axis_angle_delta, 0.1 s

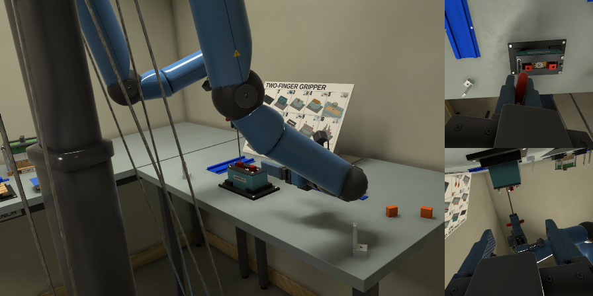R 355 -135 921, 22 98 0, -98 22 0, 80. L 431 70 991, 0 -1 -100, -42 -91 1, 16. Base. Camera -410 -699 1238, 68 68 -27, 68 -72 -10

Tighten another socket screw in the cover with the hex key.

right position: 0.0 0.0 0.0; rotation: -0.71 -0.40 0.57 0.1
left position: 0.0 0.0 -0.1; rotation: 0.00 0.00 -1.00 26.0; gripper: 0.9
base: 0.0 0.0 0.0
